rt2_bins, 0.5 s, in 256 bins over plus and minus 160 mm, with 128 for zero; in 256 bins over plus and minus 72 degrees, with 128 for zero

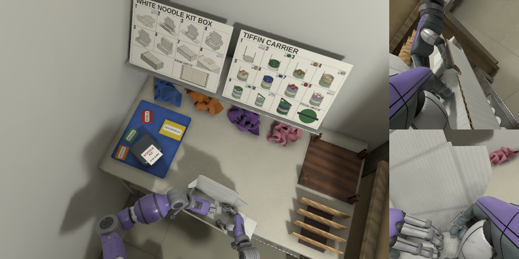R 503 43 836, -3 82 -57, 100 4 0, 39, tips 15 23 124, 21 77 126, 4 78 125, -12 83 122. L 496 143 815, 24 2 -97, -18 98 -2, 91, tips 10 6 124, 19 -98 126, 4 -104 126, -13 -104 122. Base. Camera 276 47 2332, 33 20 -92, 50 -86 -1

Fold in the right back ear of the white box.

0 129 93 128 128 128 128 117 128 126 128 128 129 128 128 128 128 128 128 128 128 128 128 128 128 128 1 128 128 128 128 128 128 128 128 128 128 128 128 128 128 128
